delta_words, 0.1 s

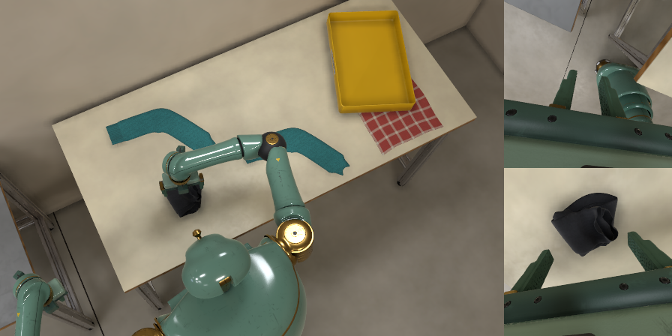R -167 1768 621, 0 100 0, 97 0 24, 110. L -527 1715 241, 0 100 0, 79 0 62, 33. Base. Camera 2679, 3 93 37, 100 -3 0

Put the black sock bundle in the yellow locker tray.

R right 1 down 17 away 2 ccw 3 L right 0 B500500500
